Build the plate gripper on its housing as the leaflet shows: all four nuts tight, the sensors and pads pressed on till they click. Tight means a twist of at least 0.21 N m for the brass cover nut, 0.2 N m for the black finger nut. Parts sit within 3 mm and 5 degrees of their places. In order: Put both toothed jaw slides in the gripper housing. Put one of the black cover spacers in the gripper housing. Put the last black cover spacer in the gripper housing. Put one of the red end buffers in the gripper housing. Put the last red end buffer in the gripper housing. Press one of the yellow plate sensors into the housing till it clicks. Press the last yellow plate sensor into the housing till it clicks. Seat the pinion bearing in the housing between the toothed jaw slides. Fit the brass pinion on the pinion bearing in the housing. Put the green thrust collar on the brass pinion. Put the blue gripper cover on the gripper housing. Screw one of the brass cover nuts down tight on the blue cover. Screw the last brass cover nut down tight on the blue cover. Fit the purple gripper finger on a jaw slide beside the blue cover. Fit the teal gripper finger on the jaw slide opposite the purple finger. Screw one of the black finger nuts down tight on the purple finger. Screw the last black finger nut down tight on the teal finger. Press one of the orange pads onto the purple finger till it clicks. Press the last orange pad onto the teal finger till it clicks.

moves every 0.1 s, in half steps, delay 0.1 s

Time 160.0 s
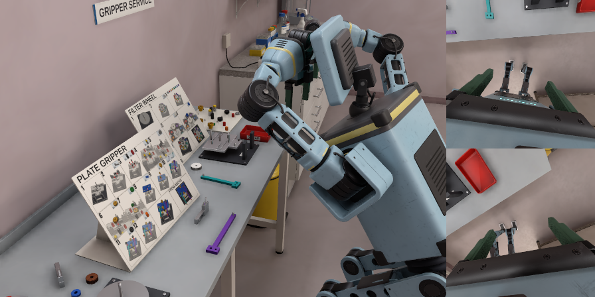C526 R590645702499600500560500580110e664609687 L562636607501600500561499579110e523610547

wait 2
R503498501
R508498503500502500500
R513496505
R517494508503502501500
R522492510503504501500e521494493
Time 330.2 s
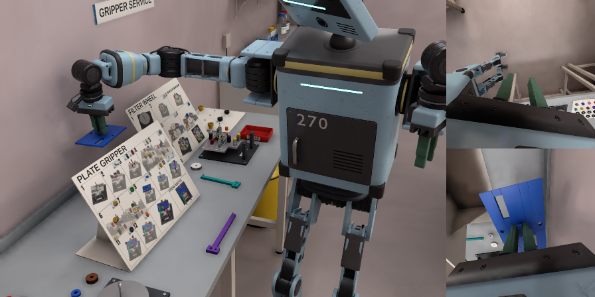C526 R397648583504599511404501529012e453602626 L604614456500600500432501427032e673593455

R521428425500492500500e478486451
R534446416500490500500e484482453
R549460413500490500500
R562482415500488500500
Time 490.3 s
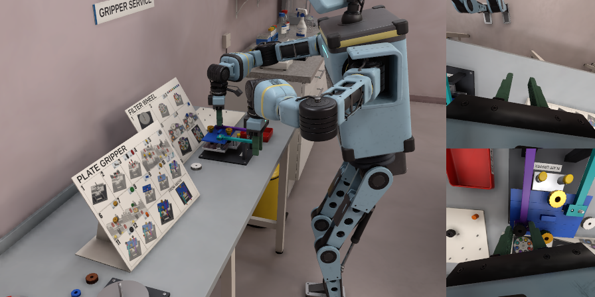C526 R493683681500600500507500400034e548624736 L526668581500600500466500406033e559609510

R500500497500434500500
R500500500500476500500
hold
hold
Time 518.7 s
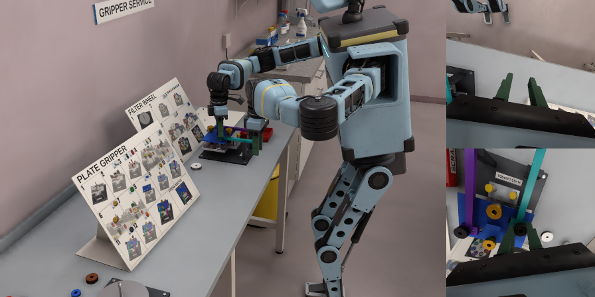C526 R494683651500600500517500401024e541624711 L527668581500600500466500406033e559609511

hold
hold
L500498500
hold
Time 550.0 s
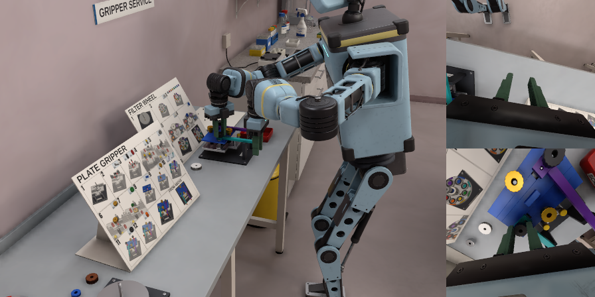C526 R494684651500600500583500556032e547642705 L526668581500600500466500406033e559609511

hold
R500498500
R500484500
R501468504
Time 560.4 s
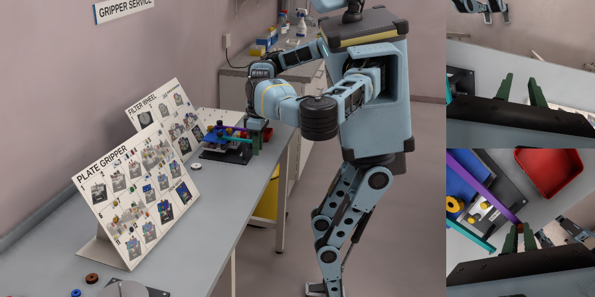C526 R535684664501600500577499564013e554637738 L527668581500600500466500406033e559609511

hold
R499502498500500500510
R499502498500500500509
R500500500
hold
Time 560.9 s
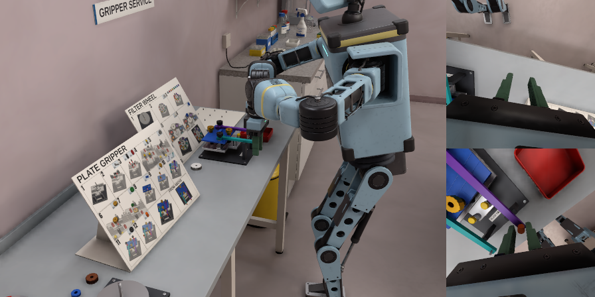C526 R534684664501600500577499564022e554637738 L526668581500600500466500406033e559609511

R500498500
R500486500
R498470501
R496452508
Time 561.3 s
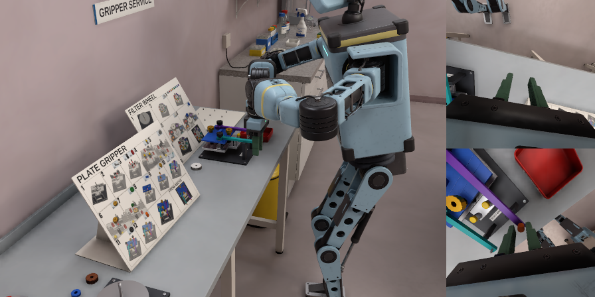C526 R534682664500600500577500564022e554637738 L526668581500600500466500406033e559609511

R491440523500500500505e493456519
R478448552e505450543
R465464576500500500509
R465480579
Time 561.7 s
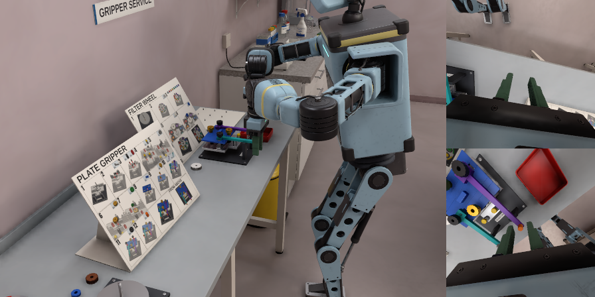C526 R531671672500600500577500564032e553629743 L526668580500600500466500406033e559609511

R470488570501500502500
R479496549
R486498530
R493500514500500500500
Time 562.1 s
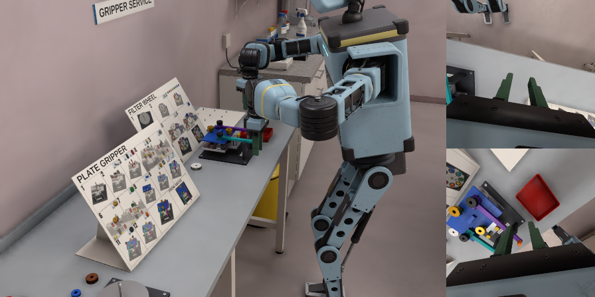C526 R525668686500600500577500564032e559625753 L527668581500600500466500406033e559609511

hold
hold
B500500501
B501499508
B502499521
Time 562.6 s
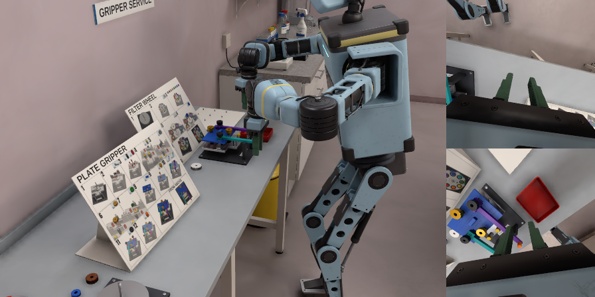C526 R524668686500600500577500564032e559625754 L527668580500600500466500406033e559609510

B503498536
B505497549
B506496559
B506496566
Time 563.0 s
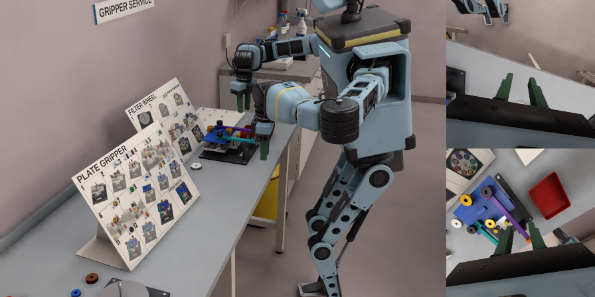C526 R518668675500600500568500573032e547625748 L533668570500600500478500403033e571609506

B507496570
B507496571
B507496568
B506496561
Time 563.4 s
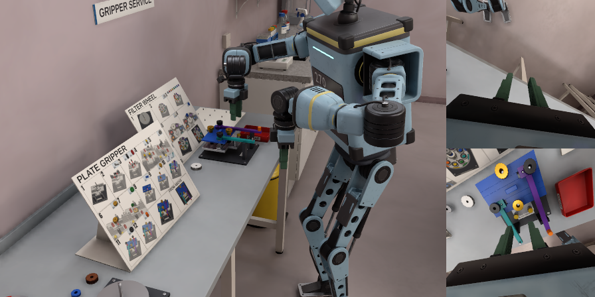C526 R509668654500600500551500586032e523625732 L547668555500600500499500400033e597609500

B505497552
B504498541
B502498527
B501499512
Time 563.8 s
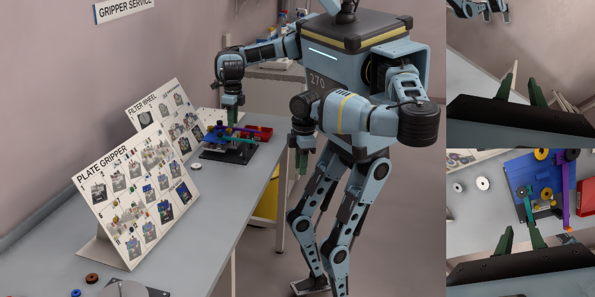C526 R506668639500600500538500593032e507625717 L558668547500600500514500401033e618609500

hold
hold
hold
hold
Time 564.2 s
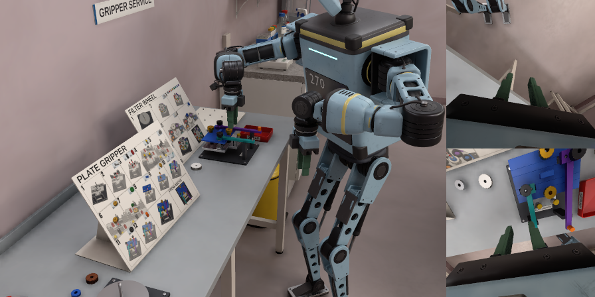C526 R506668638500600500537500593032e505625714 L559668546500600500515500401033e621609500

R495494515
R490488533
R481492559500502500500
R475502578500504500500
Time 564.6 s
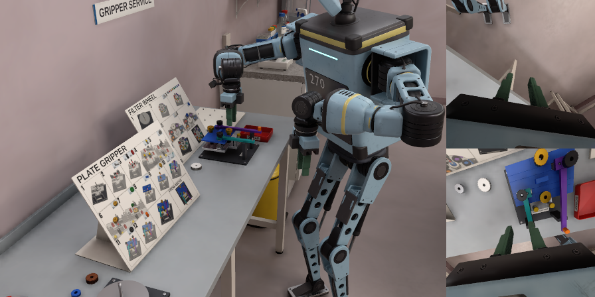C526 R505667643500600500537500593032e505624718 L559668546500600500515500401033e621609500

R472508593500506500500
R469512600500508500497
R467514602500508500500
R467514602502506500500
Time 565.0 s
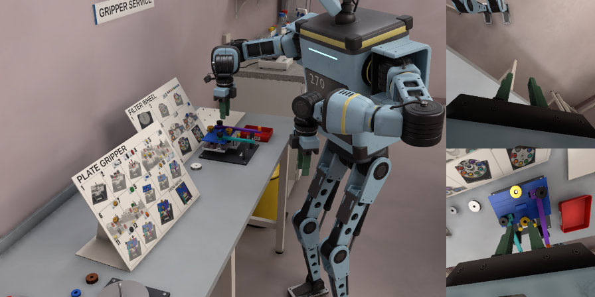C526 R498669664499600499542501591029e512622737 L559668546500600500515500401033e621609500

R467512602502506500500e550472578
R469512602500508500500e551468571
R469512602500510500500
R469512602500508500497
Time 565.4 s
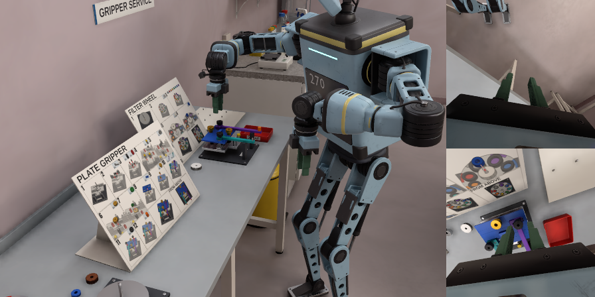C526 R491672687500600500546500589029e523616755 L559669546500600500515500401033e621609500

R467508602500508500500
R470510604502508500500
R472506604502508500500
R471506602500508500500
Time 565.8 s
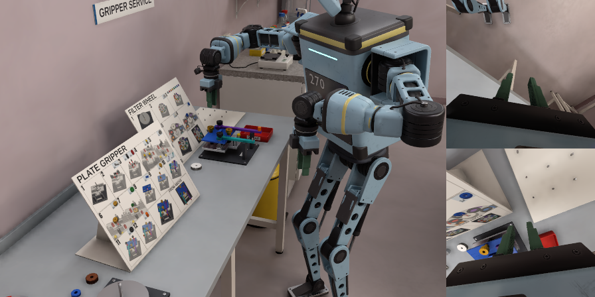C526 R485674710500600500552500585026e534611766 L559668546500600500515500401033e621609500

R462510597500508500500
R451518589500506500500
R431528573500506500500
R419536553502506500500
